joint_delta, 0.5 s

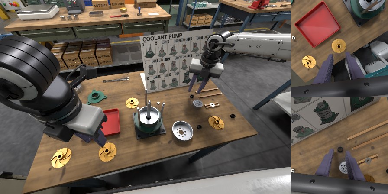R joints 100 49 -113 84 -81 76 -120, 522 -323 57, 0 0 -100, -46 -89 0, 36. L joints 108 41 -94 137 -75 85 -106, 279 128 153, 0 0 -100, -35 -94 0, 37. Torso joints 331. Base. Head -7 50. Camera 146 -10 495, 63 -8 -77, -12 -99 0

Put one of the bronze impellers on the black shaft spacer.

R500500500500500499500500 L382486383499299429524498 T501 B500500500
